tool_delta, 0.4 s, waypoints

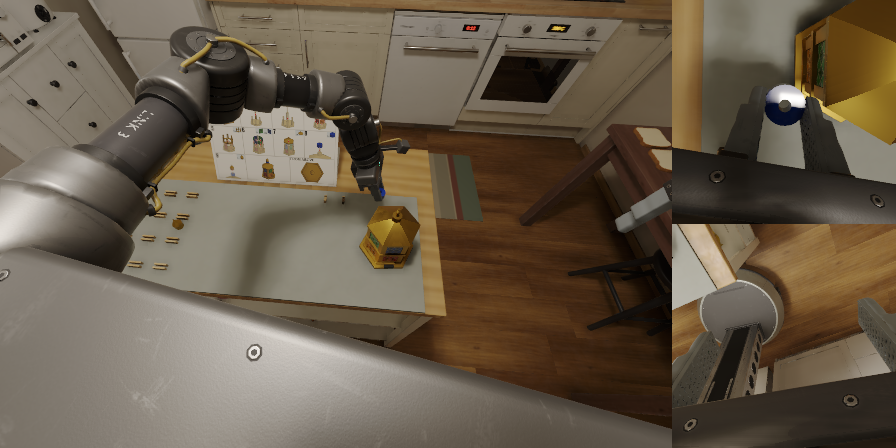R 456 318 177, 0 100 0, 97 0 -26, 110. L 116 591 454, 34 94 -6, -20 1 -98, 28. Base. Head 15 59. Camera 750, 0 86 51, 100 0 0

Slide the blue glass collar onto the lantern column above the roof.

R500500500500500500500 L549566419499500500472 B500500500 E499500
